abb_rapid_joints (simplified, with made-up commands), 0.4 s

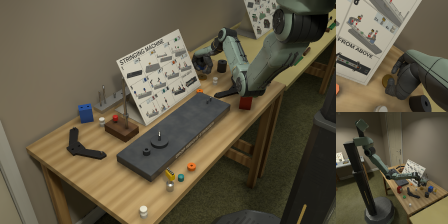R joints 40 29 76 21 -74 -36, 642 -353 40, 0 0 -100, 100 -8 0, 7, tips 23 37 129, 24 74 130, 8 52 90, -13 48 79. Torso joints 605. Base. Camera -241 887 895, 54 -60 -59, -74 -67 1
MoveAbsJ [39.6,28.7,75.6,21.2,-73.8,-35.5], v10, fine, tool0;
g_MoveTo 7.4;
Set_thumb [22.5,36.5,128.9];
Set_index [24.2,73.6,130.4];
Set_middle [8.1,52.4,89.6];
Set_ring [-13.2,48.1,79.4];
Set_torso [605.0];
Set_base [0.0,0.0,0.0];

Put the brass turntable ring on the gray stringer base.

MoveAbsJ [39.7,28.8,75.0,21.3,-73.3,-35.8], v10, fine, tool0;
g_MoveTo 28.5;
Set_thumb [21.9,22.1,129.8];
Set_index [21.6,89.8,131.5];
Set_middle [8.1,52.5,89.8];
Set_ring [-13.3,48.0,79.4];
